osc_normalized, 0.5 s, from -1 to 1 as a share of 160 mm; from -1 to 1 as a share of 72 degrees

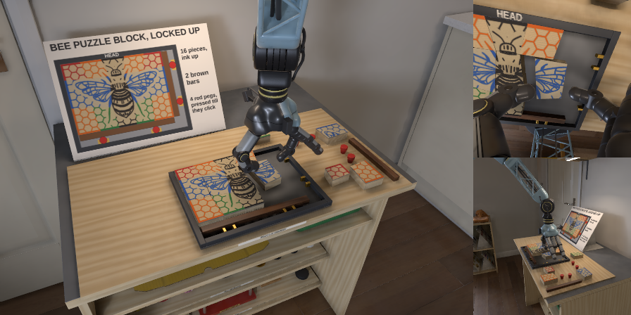R 693 -132 61, 0 -1 -100, -22 -97 1, 51, tips 0 -38 160, 30 124 158, 0 36 162, -30 124 157. Camera 263 371 591, 58 -54 -62, -68 -74 1

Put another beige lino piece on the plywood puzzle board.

[0.003, 0.008, -0.148, 0.000, 0.000, -0.014, 0.33, 0.000, 0.000, 0.000, 0.000, 0.000, 0.000, 0.000, 0.000, 0.000, 0.000, 0.000, 0.000]
